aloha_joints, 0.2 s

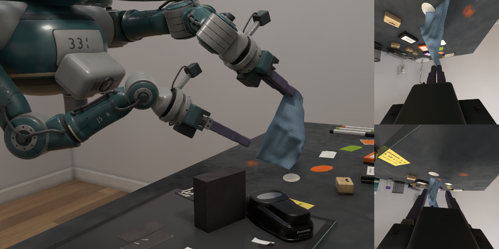R joints 26 -11 -35 90 25 -59 162, 415 152 99, 48 72 -50, -83 56 0, 46. L joints 95 5 -110 53 55 -107 -63, 484 241 190, 24 82 -53, -96 28 0, 2. Torso joints 466. Camera 826 -584 300, -58 79 -20, 81 59 -3
[1.661, 0.081, -1.914, 0.925, 0.963, -1.876, -1.099, 0.03, 0.449, -0.185, -0.606, 1.572, 0.428, -1.033, 2.834, 0.58, 0.466]

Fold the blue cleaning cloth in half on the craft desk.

[1.662, 0.082, -1.914, 0.926, 0.962, -1.875, -1.099, 0.00, 0.449, -0.185, -0.606, 1.572, 0.428, -1.033, 2.834, 0.58, 0.466]
